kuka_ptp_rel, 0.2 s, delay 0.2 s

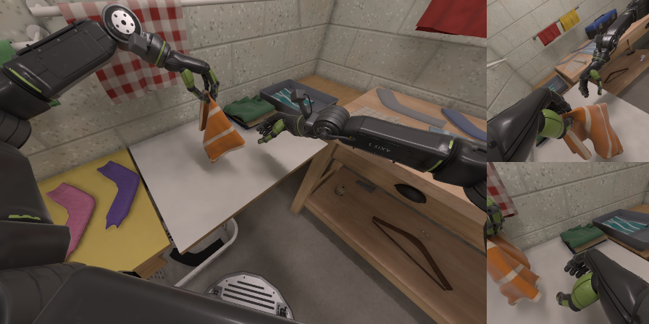R joints 90 32 -93 96 -106 31 -99, 544 51 143, -13 72 -68, 99 17 -1, 43, tips 15 18 124, 21 76 126, 4 76 126, -12 77 122, -27 78 109. L joints 107 58 -89 86 124 -64 -23, 525 215 260, 1 -25 -97, -59 78 -21, 0, tips 17 -46 121, 20 -61 125, 4 -60 124, -12 -64 121, -27 -59 110. Torso joints 348. Base. Head 12 48. Camera 100 18 495, 65 14 -74, 21 -98 0

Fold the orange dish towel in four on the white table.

R: PTP_REL {A1 -0.31, A2 0.06, A3 0.45, A4 -0.64, A5 2.14, A6 0.06, A7 -2.24}
R: GRIP(45.5)
L: PTP_REL {A1 0.11, A2 -0.02, A3 0.04, A4 0.18, A5 -0.06, A6 0.02, A7 0.25}
